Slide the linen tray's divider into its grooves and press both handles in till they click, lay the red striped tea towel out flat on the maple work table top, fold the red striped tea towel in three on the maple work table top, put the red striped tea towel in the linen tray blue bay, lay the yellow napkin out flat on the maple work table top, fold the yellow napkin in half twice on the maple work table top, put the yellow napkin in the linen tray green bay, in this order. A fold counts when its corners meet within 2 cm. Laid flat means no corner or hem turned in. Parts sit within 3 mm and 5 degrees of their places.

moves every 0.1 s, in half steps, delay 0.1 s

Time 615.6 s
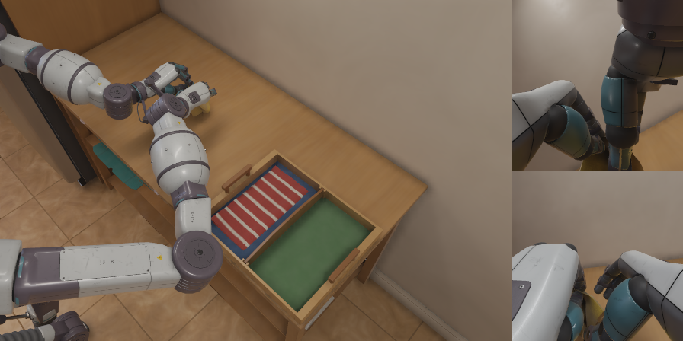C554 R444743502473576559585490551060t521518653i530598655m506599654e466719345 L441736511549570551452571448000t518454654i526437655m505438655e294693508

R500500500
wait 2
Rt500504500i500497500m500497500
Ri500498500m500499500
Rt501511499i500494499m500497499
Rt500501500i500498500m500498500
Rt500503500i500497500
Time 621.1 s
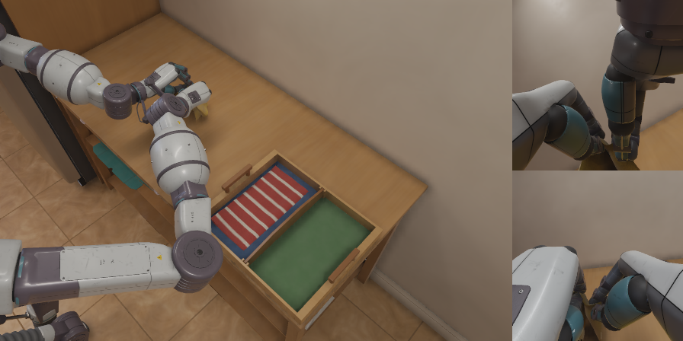C554 R444743502474576560585490551000t520551652i530569657m507554651e466719345 L441736511549571551452571448000t517454654i526437655m505438655e294693508

hold
hold
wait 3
R497500499497498497500 L501494502499500496500
R496494501494498496500 L501490502496500495500
R496482501490500491500 L500484504492500490500
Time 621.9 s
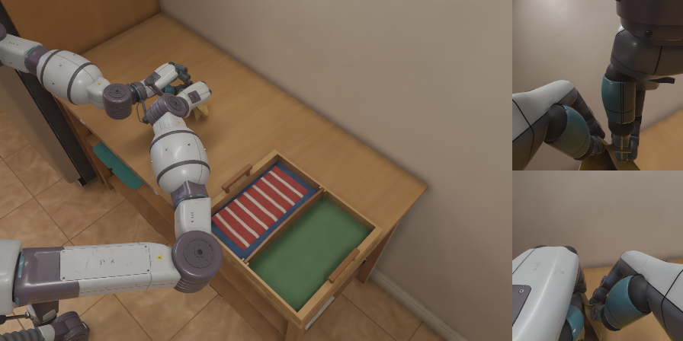C554 R445743502474576559585489551000t520551652i530569657m507554651e466718345 L441736511549571551452571448000t517454654i526437655m505438655e294694508

R496476501486500486500 L500478504488500486500
R496472500485500484500 L498476505486500482500
R496470501483498483500e506454530 L496474506484500483500e481502501
R494470502483498483500 L496474506484500483500
R499502498500500500500 L503504497503500503500
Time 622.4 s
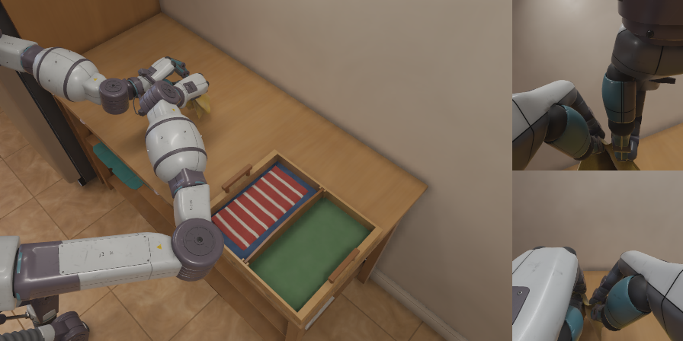C554 R445737502481582553585486552000t520551652i530569657m507554651e467713349 L440732512557570544459570441000t517454654i526437655m505438655e290695508

hold
L506508498
hold
hold
hold
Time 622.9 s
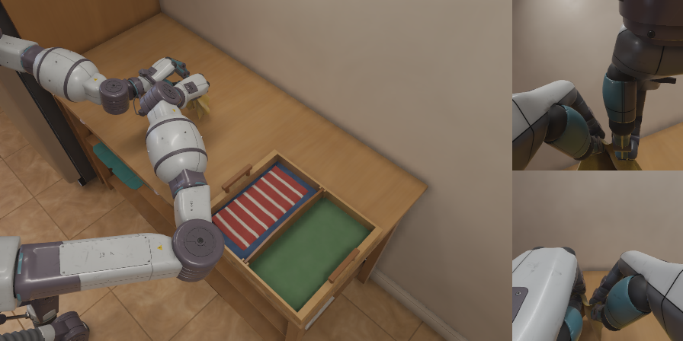C554 R445738502481582554585486551000t520551652i529569657m507554651e467713349 L441733511556570545458570442000t517454654i526437655m505438655e290695508

hold
hold
hold
hold
hold
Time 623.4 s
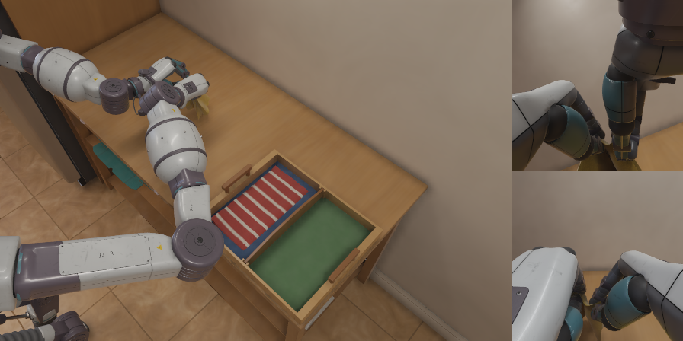C554 R445738502481582554585486551000t520551652i529569657m507554651e467713349 L441733511556570545458570442000t517454654i526437655m505438655e290695508

hold
hold
hold
hold
hold
